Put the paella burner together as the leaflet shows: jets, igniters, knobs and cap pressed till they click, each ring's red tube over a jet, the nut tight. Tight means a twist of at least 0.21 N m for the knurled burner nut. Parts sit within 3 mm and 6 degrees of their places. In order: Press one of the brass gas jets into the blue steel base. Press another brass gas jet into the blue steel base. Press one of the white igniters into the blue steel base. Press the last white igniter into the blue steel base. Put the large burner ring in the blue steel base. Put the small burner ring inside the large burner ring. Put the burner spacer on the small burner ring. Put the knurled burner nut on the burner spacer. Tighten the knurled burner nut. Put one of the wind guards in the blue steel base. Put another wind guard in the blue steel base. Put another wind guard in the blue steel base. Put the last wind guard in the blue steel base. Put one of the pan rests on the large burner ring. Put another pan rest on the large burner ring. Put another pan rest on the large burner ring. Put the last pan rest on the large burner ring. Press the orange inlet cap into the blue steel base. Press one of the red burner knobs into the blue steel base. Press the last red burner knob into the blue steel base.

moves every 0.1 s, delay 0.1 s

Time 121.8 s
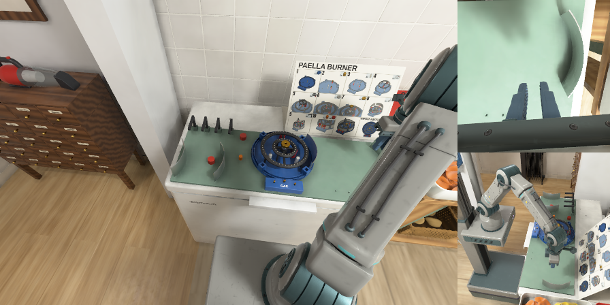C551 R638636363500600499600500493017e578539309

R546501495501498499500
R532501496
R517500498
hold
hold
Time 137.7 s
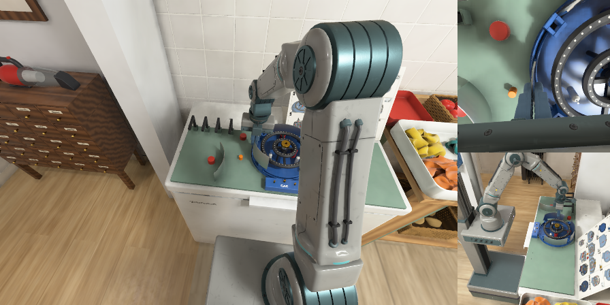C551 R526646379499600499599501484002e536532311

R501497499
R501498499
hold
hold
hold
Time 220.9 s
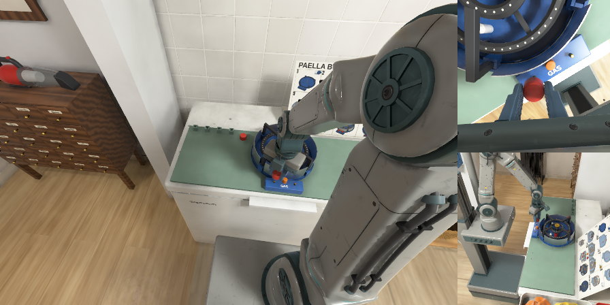C551 R541645341499600500579501439029e541520281

R500506500
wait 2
R500500500
R500502500
R500505499
R500506499
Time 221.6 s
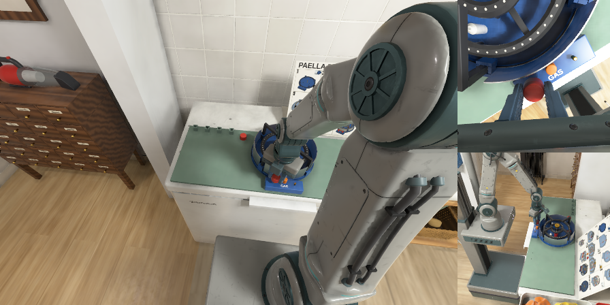C551 R542649341500600501579500439029e540521286

R500505500
R500505500
R500506500
R501507500
R501506500
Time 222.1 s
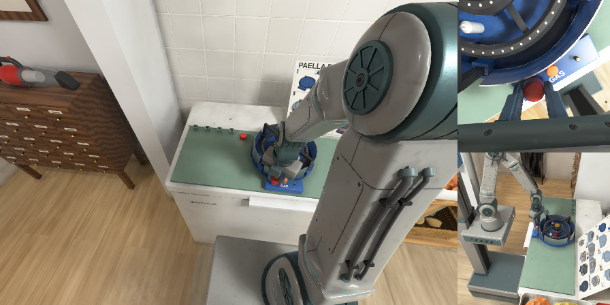C551 R541652341500600501579501439029e540522289

R501505500
R501504500
hold
hold
R500500500
hold
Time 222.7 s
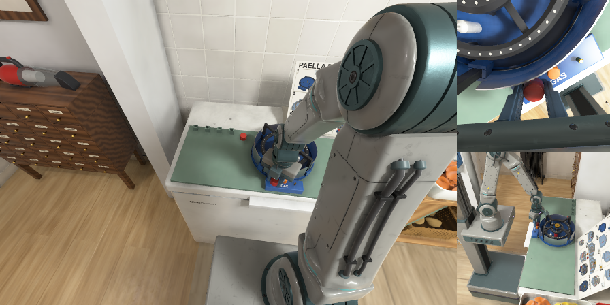C551 R541653341500600501579501439029e540522290

hold
hold
R501500500500500500515
R501500500500500500510
hold
hold
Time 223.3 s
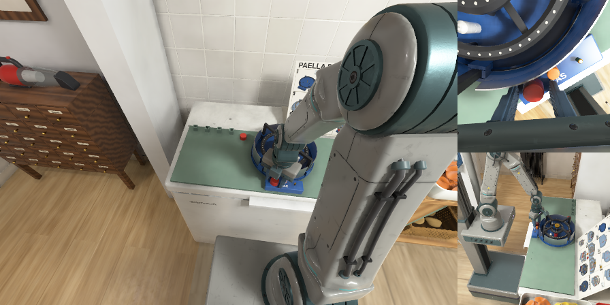C551 R541653341500600501579501439039e540522290

R500498500
R500485500
R500468501500500500504
R498454506
R495449513
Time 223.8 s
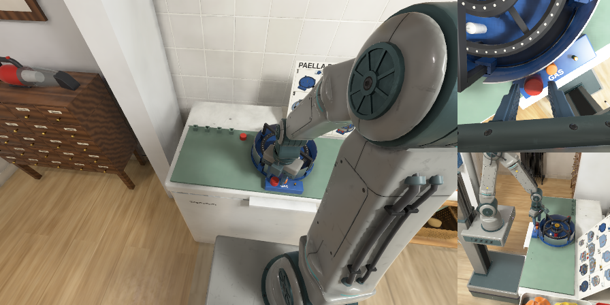C551 R541646341500600501579501439043e540520283

R489459529
R482474545
R477489555
R476499558
R476506557
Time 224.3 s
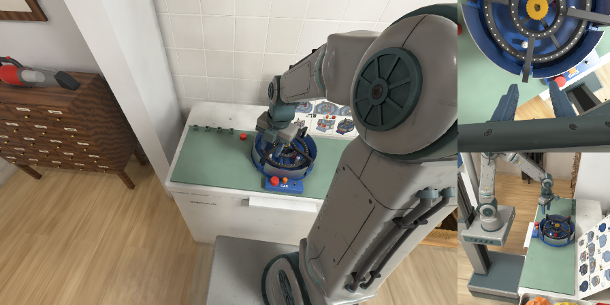C551 R534628359500600500579500439043e539521285

R476511556
R477517555
R478522553
R481532545
R485539536
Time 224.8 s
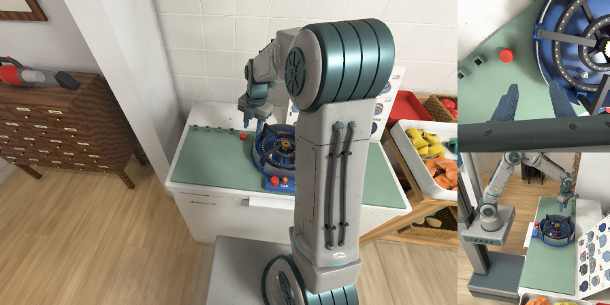C551 R521636391500600500579500439043e530536317

R490538523
R495532513
R498519505
hold
hold
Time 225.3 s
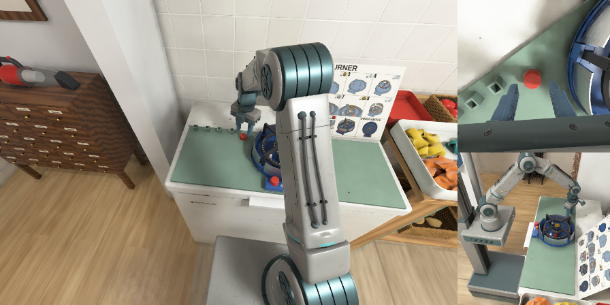C551 R517652400500600500579500439043e528545327

hold
R500508501
R500515501
R500517501
R500514500
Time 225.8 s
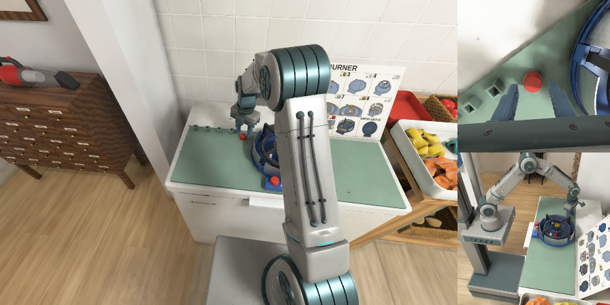C551 R517655400500600500579500439043e528546328

R500510500
R500507500
R500504500
hold
hold
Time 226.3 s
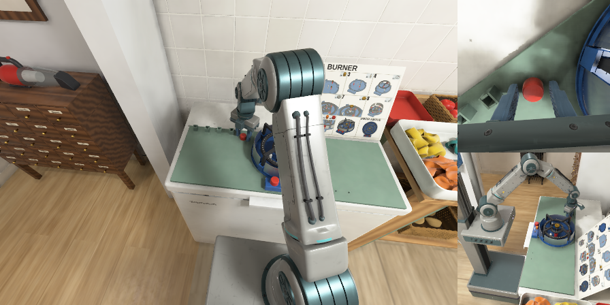C551 R517660401500600501579500439043e527549330

R500499500499500500460
R501499500499500500460
R501500500500500500471
hold
hold
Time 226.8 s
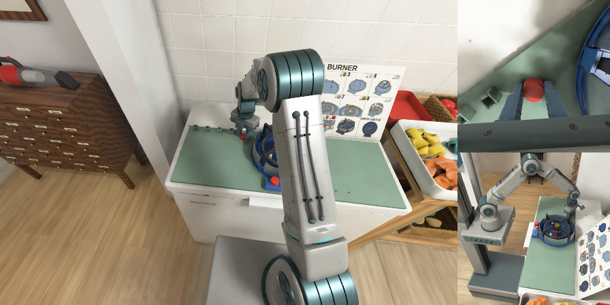C551 R517660401500600500579500439029e527549330

hold
hold
R501483499500497500500
R502464497500492500500
R506451490500487500500
R512449482500484500500
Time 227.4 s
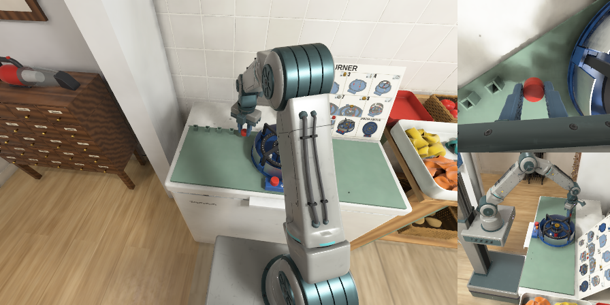C551 R518650400500600500584500445029e528545327

R520455471500482500500
R526464462499481500500
R531475455499482500500
R533484452499482500500
R534490450499481500500
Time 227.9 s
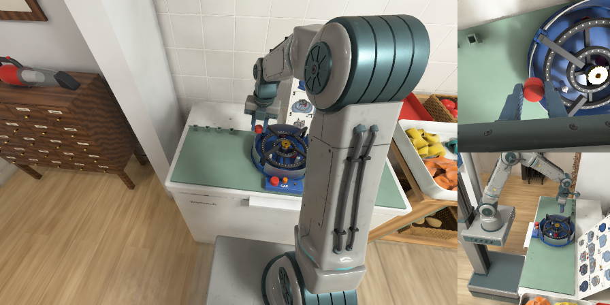C551 R531630381500600501597500476029e537529306

R534494450500481500500
R534498450500482500500
R534502450499482499500
R533510451499481499500
R531518454499481500500
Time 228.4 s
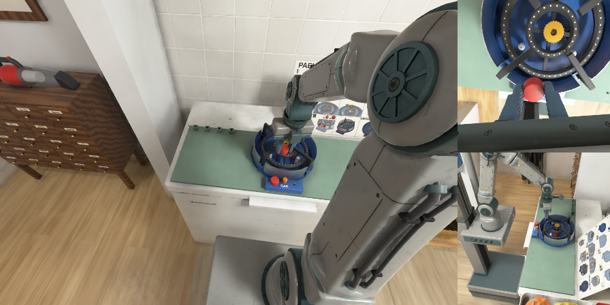C551 R549629354500600501599500512029e543520283

R526529462500483500500
R519537472500484500500
R510536484499489499500
R504529494
R501516500500499500500
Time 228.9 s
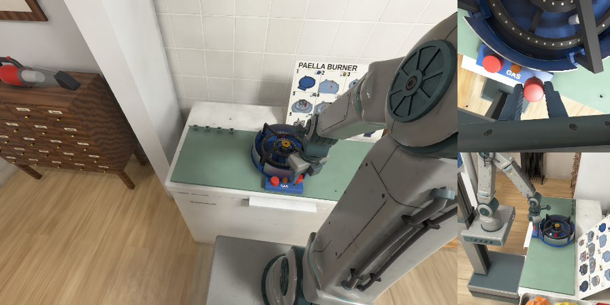C551 R559647338500600500593500538029e546520283

R500505500
hold
hold
hold
hold
R500501500
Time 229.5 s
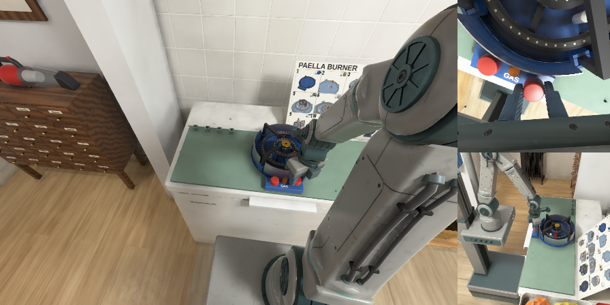C551 R559648338500600500593500538029e547521284

R500504501
R501505501
R501505500
R501506500
R500506500
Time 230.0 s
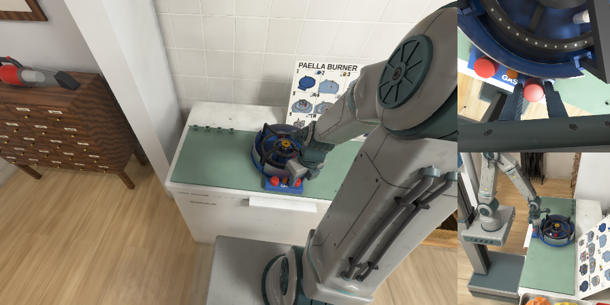C551 R559651338500600500593500538029e547521286

R500506500
R500505500
R500505500
R500505500
R500504500
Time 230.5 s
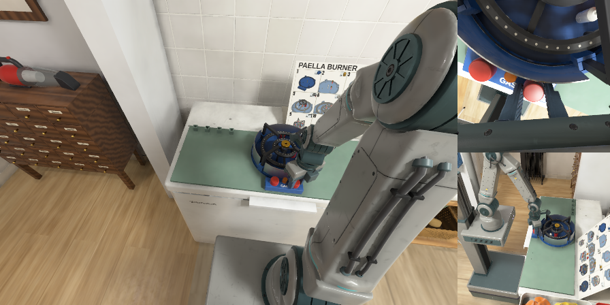C551 R559653338500600500593500538029e548522290

hold
hold
R500500500
hold
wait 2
R500500501500500500515
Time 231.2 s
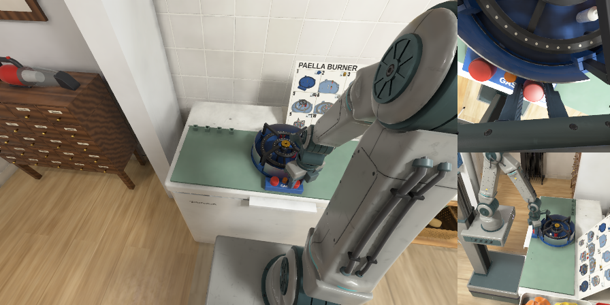C551 R559653338500600500593500538029e548522289

R500500501500500500510
hold
hold
R500498499
R500484500
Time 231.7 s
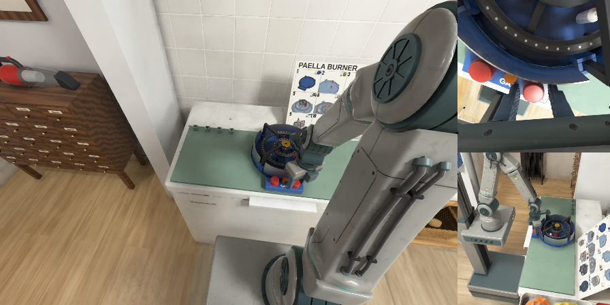C551 R559653338500600500593500538039e548522290

R500465500500501500540
R499449501501505500540
R498440501500510500540
R496435502499514500536
R495434503499516500500
